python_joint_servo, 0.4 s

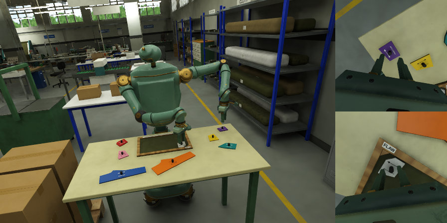R joints 51 -14 -63 70 80 -129 70, 406 116 40, 0 0 -100, 68 -74 0, 33. L joints 33 103 -60 123 100 -67 94, 276 473 89, 0 0 -100, 76 -65 0, 37. Torso joints 368. Base. Camera 1559 -68 768, -92 9 -39, 13 99 -9
right.servo_j([0.887, -0.250, -1.091, 1.217, 1.404, -2.245, 1.213])
right.gripper.move(0.033)
left.servo_j([0.581, 1.799, -1.047, 2.149, 1.753, -1.171, 1.642])
left.gripper.move(0.037)
torso.move(0.368)
base.move(0.000, 0.000, 0.000)

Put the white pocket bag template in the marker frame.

right.servo_j([0.870, -0.251, -1.107, 1.182, 1.345, -2.174, 1.165])
